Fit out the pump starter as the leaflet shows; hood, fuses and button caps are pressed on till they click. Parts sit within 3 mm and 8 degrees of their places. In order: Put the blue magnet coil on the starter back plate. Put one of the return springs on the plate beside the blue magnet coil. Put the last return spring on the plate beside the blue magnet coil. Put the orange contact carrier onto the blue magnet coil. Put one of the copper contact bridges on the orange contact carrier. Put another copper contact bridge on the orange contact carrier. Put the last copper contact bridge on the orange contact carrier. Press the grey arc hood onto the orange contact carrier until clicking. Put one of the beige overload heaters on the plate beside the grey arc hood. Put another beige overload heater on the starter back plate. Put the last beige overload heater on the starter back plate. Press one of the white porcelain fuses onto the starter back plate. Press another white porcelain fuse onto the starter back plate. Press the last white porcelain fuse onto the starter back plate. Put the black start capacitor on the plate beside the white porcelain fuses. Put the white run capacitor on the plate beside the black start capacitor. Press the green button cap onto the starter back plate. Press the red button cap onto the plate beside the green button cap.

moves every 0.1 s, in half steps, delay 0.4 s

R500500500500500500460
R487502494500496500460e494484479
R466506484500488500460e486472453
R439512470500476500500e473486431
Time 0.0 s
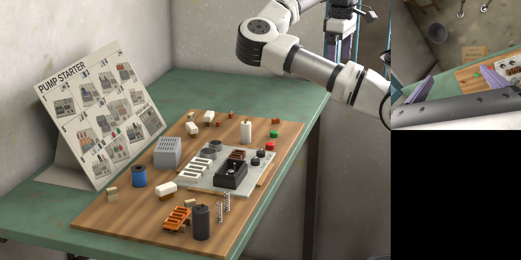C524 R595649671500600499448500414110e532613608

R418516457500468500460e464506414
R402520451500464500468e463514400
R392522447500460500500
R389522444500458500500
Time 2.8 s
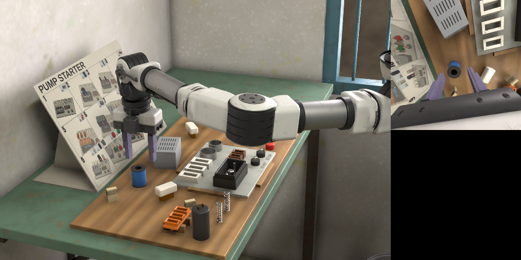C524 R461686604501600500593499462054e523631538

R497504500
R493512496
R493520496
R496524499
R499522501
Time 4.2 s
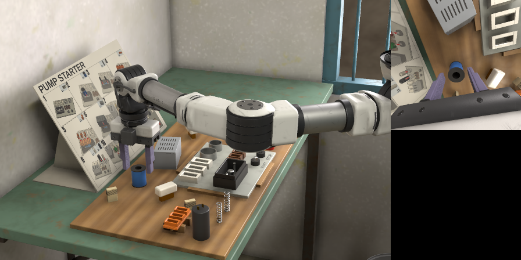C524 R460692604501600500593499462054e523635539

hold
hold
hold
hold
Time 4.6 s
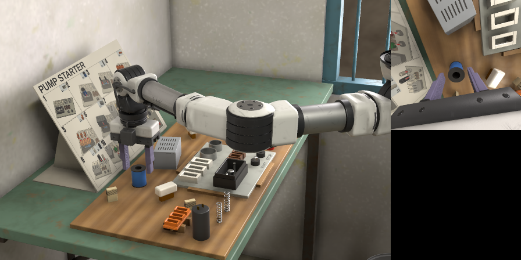C524 R460692604501600500593499462048e523635539

R501496499
R507478498
R520456499
R548440500
R575438500
R598444501497500500500
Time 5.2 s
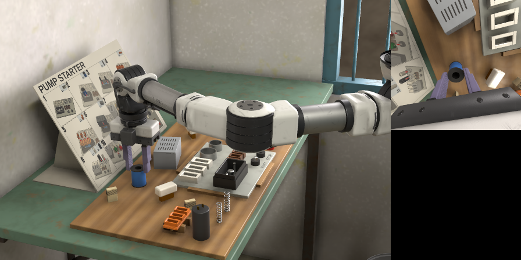C524 R460692604501600500593499462037e523635539

R612454500
R619466501e527488449
R620474500
R622486501
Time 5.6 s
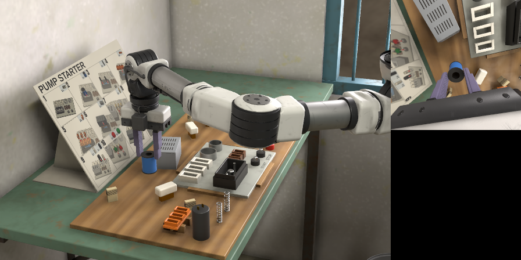C524 R469681604501600500593499462037e526629532

R619496501
R606510501
R585522500
R552530501
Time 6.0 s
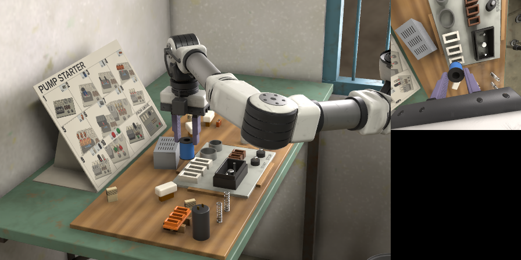C524 R496673604500600499593499462037e533625520

R526530501
R510518501
hold
hold
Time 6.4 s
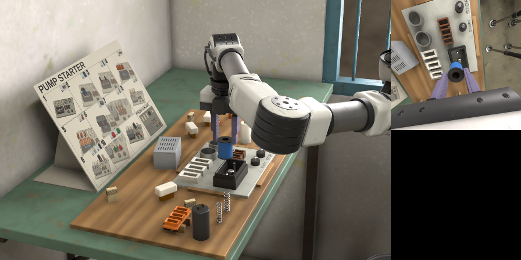C524 R515675604501600499593499462037e535625516

hold
R491500498
R484500494503500500500
R487500494
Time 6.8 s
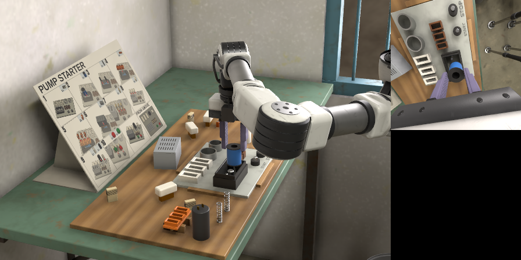C524 R519679604501600499593498462037e535627515

hold
hold
hold
R501508501
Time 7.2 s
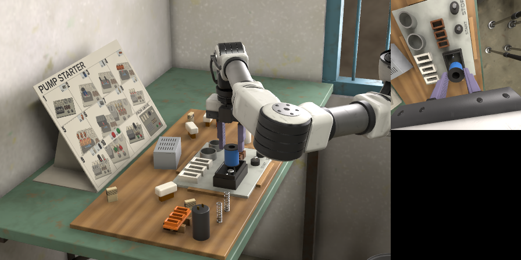C524 R517679604502600500593499462037e536628515

R501516501
R501522501
R499520501
R500520500
R500522500
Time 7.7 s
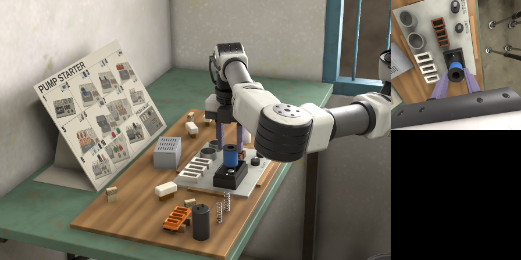C524 R517680603501600501593499462037e536628514

R500522500
R500520500
R501518501
R500514500
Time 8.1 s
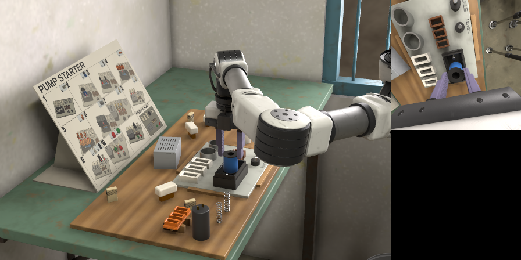C524 R517685604501600500593499462037e536631514

R500508500
hold
hold
R501500501500500500514
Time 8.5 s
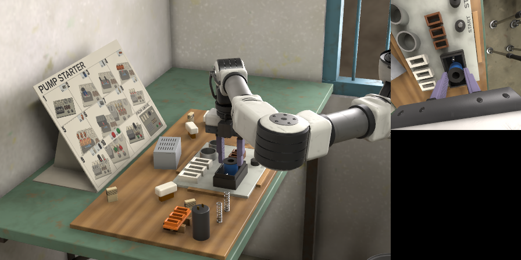C524 R517689604501600500593499462037e535632514

R501500501500500500511
hold
R500500500
R499496499
R498480493
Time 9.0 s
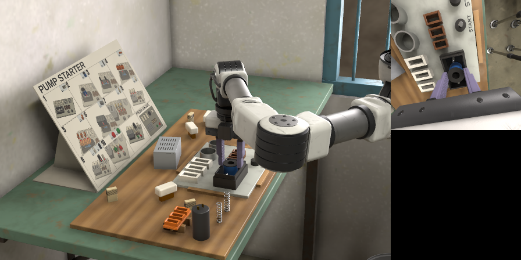C524 R517690604501600500593499462042e535633514

R498462485
R495456458
R492462431
R487478406
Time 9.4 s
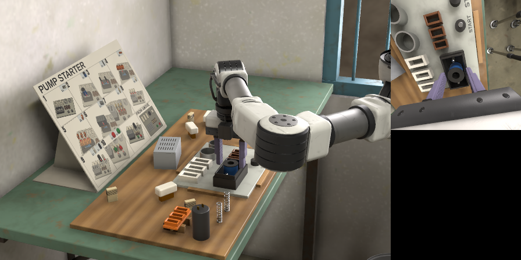C524 R517689603501600500593499462048e536632514

R486496395
R487510400
R491518417
R494522444e539524468
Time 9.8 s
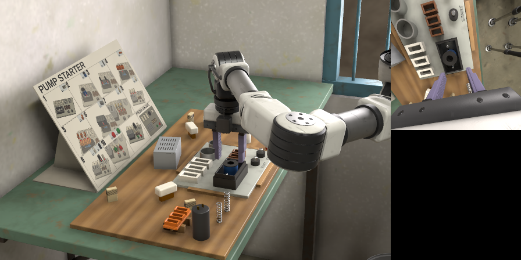C524 R515681593501600501593499462048e541629507

R497522468e522518485
R496514486e508508494
hold
hold
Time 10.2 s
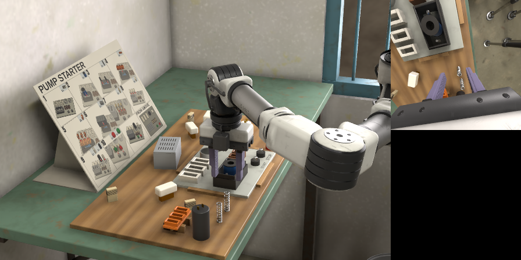C524 R513684573502600501593499462048e555632494

R501502501
hold
hold
R500514497499500501481
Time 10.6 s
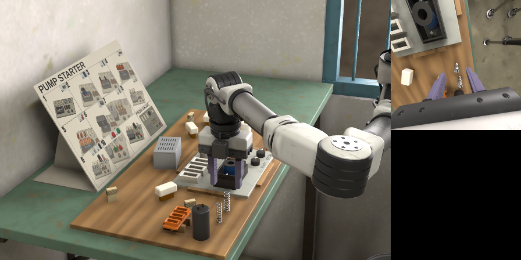C524 R512686570502600501593499462048e558634492

R500530497
R500532497
R500526497
R500514500
hold
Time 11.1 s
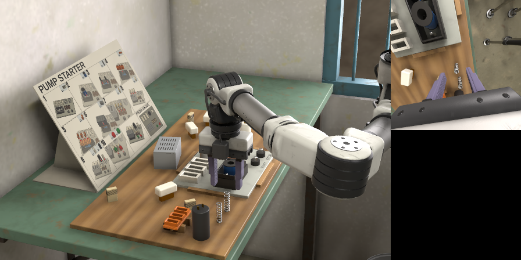C524 R512687570501600500593499462048e558635492

hold
hold
hold
hold
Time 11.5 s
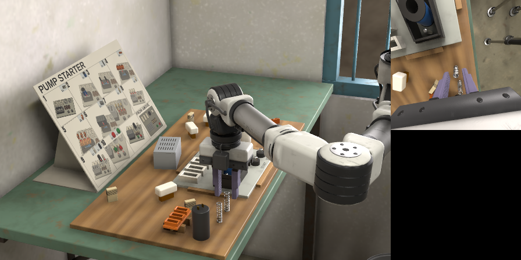C524 R512693570501600500593499462029e559637491

R500500500500500500478
hold
hold
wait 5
R500488500
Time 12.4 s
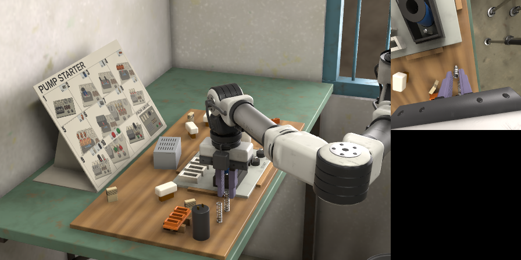C524 R513693570501600500593499462012e559637491

R500466500
R502438504
R502414513
R505400528
R509396548499500499500
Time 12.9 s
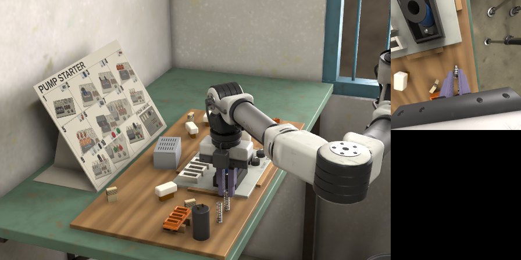C524 R512689570501600500593499462012e559635491

R513406570e463408550
R515422588e457410564
R516448600e449438570
R516480602
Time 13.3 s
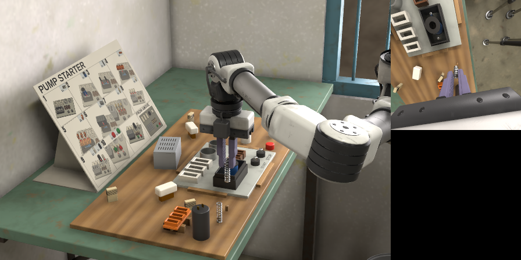C524 R513669576501600500593499462012e555624496

R516518594
R515554580
R511576560
R507586538
